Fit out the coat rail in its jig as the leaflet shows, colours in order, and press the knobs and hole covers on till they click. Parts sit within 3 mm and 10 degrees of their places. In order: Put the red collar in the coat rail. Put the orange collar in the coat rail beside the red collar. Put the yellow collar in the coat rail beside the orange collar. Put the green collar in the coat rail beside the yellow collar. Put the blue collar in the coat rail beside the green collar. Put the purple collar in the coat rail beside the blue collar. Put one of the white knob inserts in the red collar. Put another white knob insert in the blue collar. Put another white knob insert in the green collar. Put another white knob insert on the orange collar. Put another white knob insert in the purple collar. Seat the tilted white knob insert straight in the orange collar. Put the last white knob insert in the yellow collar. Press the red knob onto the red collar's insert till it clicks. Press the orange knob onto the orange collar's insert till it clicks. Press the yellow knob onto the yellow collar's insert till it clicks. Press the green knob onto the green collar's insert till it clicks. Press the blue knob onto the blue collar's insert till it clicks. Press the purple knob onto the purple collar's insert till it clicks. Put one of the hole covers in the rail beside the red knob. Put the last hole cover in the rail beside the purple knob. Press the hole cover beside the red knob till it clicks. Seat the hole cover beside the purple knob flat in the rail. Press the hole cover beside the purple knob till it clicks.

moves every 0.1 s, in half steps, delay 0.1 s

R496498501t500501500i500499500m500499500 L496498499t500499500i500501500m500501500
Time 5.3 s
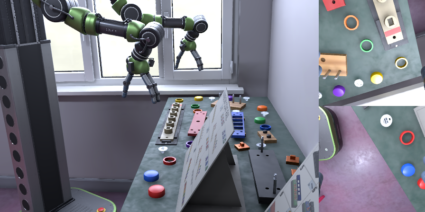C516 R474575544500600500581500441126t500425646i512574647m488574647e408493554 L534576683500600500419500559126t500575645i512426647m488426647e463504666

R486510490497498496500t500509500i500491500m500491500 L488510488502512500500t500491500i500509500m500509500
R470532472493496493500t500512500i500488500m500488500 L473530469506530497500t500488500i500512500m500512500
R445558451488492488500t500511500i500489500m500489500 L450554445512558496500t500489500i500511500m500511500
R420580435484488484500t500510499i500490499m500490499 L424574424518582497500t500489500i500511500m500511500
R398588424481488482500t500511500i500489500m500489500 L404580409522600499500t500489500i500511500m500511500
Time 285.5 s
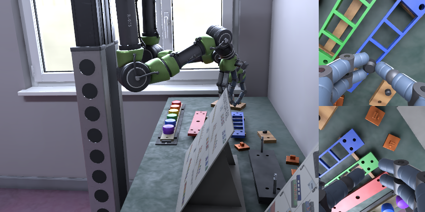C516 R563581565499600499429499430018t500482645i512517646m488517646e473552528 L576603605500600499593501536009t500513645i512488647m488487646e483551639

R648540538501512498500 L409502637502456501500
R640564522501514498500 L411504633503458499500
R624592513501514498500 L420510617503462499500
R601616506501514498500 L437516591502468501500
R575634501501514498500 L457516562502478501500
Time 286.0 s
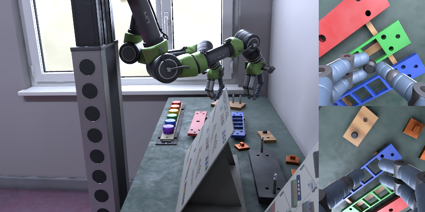C516 R592590574498600499424498435018t500482645i512517646m488517646e498547536 L559603631500600499579500561009t500513645i512488647m488487646e461547643

R551644498501512498500
R528636497
R512614495501506496500 L494502504
R501582496
hold
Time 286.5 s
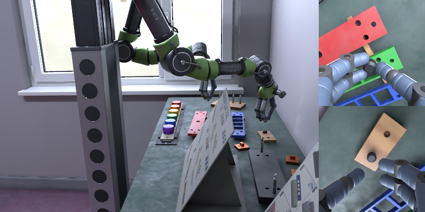C516 R603616574498600500419498441018t500482645i512517646m488517646e509542539 L554606639500600500573500568009t500513645i512488647m488487646e455545641

R497520497501502498500
hold
hold
hold
R498500499
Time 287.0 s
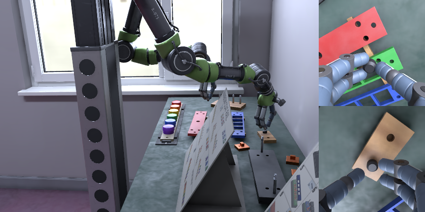C516 R603621574499600500419499442018t500482645i512517646m488517646e510542539 L553606639500600500573500568009t500513645i512488647m488487646e455545641

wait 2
R498508499
R496518499
R498526499
R498528499
R498524499
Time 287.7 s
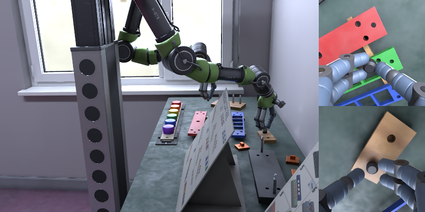C516 R603624574499600500419499442018t500482645i512517646m488517646e510542539 L553606639500600500573500568009t500513645i512488647m488487646e455545641

R497518501
hold
hold
R496502499
hold
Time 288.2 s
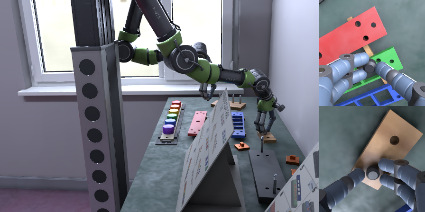C516 R603627574499600500419500442018t500482645i512517646m488517646e512541540 L553606639500600500573500568009t500513645i512488647m488487646e455545641

Rt500499501
hold
Rt500503500i500496500m500496500 L498496499
Rt500504500m500495500 L500480500
Rt500505500i500495500 L503460503502498501500
Ri500495500m500495500 L507438511506494508500
Rt500499500i500495500m500499500 L508432520511490518500
Rt500501500i500499500 L513456532517482533500
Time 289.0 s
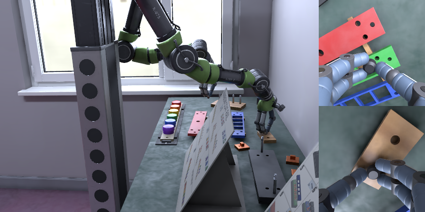C516 R603627574500600500419500442011t500485646i512513647m488514647e512541540 L554601640499600501572500569009t500513645i512488647m488487646e456545641

R497500497t500504499i500499499m500497499 L518490542521476545500
R498484499t500507498i500498499m500496499 L522520549525468552500
R498458499m500496498 L523534554526464555500
R501414504498496499500i500496498m500495498 L519526565526456549500
R496374507498492499500 L516512575527452540500
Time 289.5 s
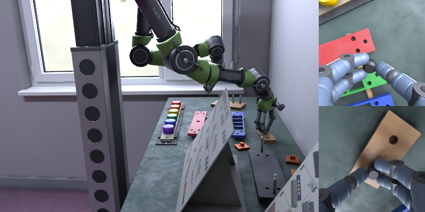C516 R603625574499600500419499442009t500486645i512512647m488513647e511542539 L557599648470595512559509580009t500513645i512488647m488487646e477551637

R475354507495484496500 L506494586524448523500
R442356502491474495500i500496499 L496484591521448507500
R401386499485458489500 L482480595520448492500
R367424497480442485500 L470482593517448480500
R341468497476428482500 L456490589516444476500
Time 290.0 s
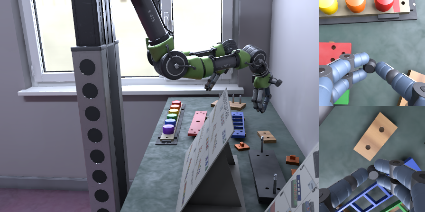C516 R597601575503600496427500432009t500486645i512512646m488513647e500546537 L558599665452587511527503596009t500513645i512488647m488487646e493552636

R331496496478422484500 L446500583513440473500
R329510497480422491500 L440512575511438472500
R328512499483426501500 L434520567511436472500
R328508499484434516500 L431526557511434474500
R328506499484442530500 L429528550511434474500
